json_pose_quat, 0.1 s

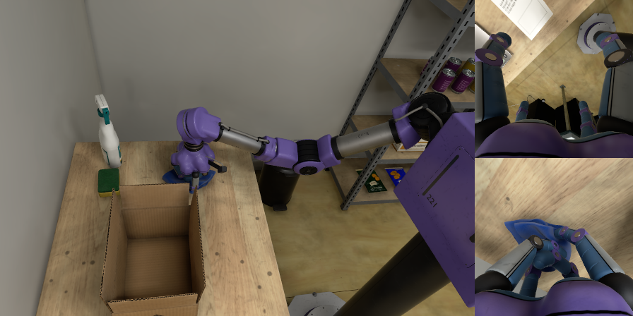R 661 -409 30, -1 0 -100, 100 2 -1, 0, tips 0 21 146, 14 0 180, 0 -24 107, -15 0 180. L 444 406 299, 0 0 -100, 0 -100 0, 195, tips 0 110 179, 110 0 179, 0 -110 179, -110 0 179. Camera 781 300 940, -24 -64 -73, -97 21 13
{"right": {"position": [0.661, -0.409, 0.030], "rotation": [0.003, -0.700, -0.714, 0.004], "gripper": 0.000, "thumb": [0.000, 0.021, 0.146], "index": [0.014, 0.000, 0.180], "middle": [0.000, -0.024, 0.107], "ring": [-0.015, 0.000, 0.180]}, "left": {"position": [0.444, 0.406, 0.299], "rotation": [0.000, 1.000, 0.000, 0.000], "gripper": 0.195, "thumb": [0.000, 0.110, 0.179], "index": [0.110, 0.000, 0.179], "middle": [0.000, -0.110, 0.179], "ring": [-0.110, 0.000, 0.179]}}

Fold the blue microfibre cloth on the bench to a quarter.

{"right": {"position": [0.660, -0.409, 0.031], "rotation": [0.002, -0.700, -0.714, 0.000], "thumb": [0.000, 0.028, 0.135], "index": [0.006, 0.000, 0.176], "middle": [0.000, -0.025, 0.112], "ring": [-0.005, 0.000, 0.176]}}
